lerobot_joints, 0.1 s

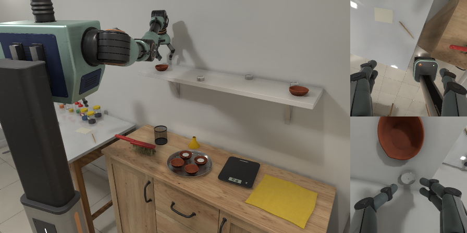R joints 73 -9 44 -5 -101 -86, 742 -142 513, 27 1 -96, -5 100 -1, 45, tips 0 -32 145, 12 31 147, -12 31 147. L joints 15 19 99 20 -114 93, 482 336 273, 0 0 -100, 0 -100 0, 126, tips 0 75 145, 12 -74 147, -12 -74 147. Torso joints 940. Base. Camera -648 -700 834, 85 31 -43, 33 -94 -2
{"right_j1.pos": 72.8, "right_j2.pos": -9.4, "right_j3.pos": 44.0, "right_j4.pos": -4.7, "right_j5.pos": -100.9, "right_j6.pos": -85.8, "right_grip.pos": 36, "right_thumb_x.pos": 0.0, "right_thumb_y.pos": -31.8, "right_thumb_z.pos": 145.4, "right_index_x.pos": 11.5, "right_index_y.pos": 30.8, "right_index_z.pos": 146.6, "right_middle_x.pos": -11.5, "right_middle_y.pos": 30.5, "right_middle_z.pos": 146.6, "left_j1.pos": 15.4, "left_j2.pos": 19.1, "left_j3.pos": 99.5, "left_j4.pos": 20.3, "left_j5.pos": -114.2, "left_j6.pos": 93.4, "left_grip.pos": 100, "left_thumb_x.pos": 0.0, "left_thumb_y.pos": 75.1, "left_thumb_z.pos": 145.4, "left_index_x.pos": 11.5, "left_index_y.pos": -74.1, "left_index_z.pos": 146.5, "left_middle_x.pos": -11.5, "left_middle_y.pos": -74.1, "left_middle_z.pos": 146.5, "t1.pos": 939.8, "forward.pos": 0.0, "left.pos": 0.0, "turn_left.pos": 0.0}

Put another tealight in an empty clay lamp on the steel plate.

{"right_j1.pos": 71.5, "right_j2.pos": -9.5, "right_j3.pos": 43.9, "right_j4.pos": -5.0, "right_j5.pos": -99.6, "right_j6.pos": -85.8, "right_grip.pos": 46, "right_thumb_x.pos": 0.0, "right_thumb_y.pos": -37.8, "right_thumb_z.pos": 145.4, "right_index_x.pos": 11.5, "right_index_y.pos": 37.1, "right_index_z.pos": 146.5, "right_middle_x.pos": -11.5, "right_middle_y.pos": 37.5, "right_middle_z.pos": 146.5, "left_j1.pos": 15.4, "left_j2.pos": 19.1, "left_j3.pos": 99.5, "left_j4.pos": 20.3, "left_j5.pos": -114.2, "left_j6.pos": 93.4, "left_grip.pos": 100, "left_thumb_x.pos": 0.0, "left_thumb_y.pos": 75.2, "left_thumb_z.pos": 145.4, "left_index_x.pos": 11.5, "left_index_y.pos": -74.1, "left_index_z.pos": 146.5, "left_middle_x.pos": -11.5, "left_middle_y.pos": -74.1, "left_middle_z.pos": 146.5, "t1.pos": 939.8, "forward.pos": -0.1, "left.pos": -0.1, "turn_left.pos": 0.0}
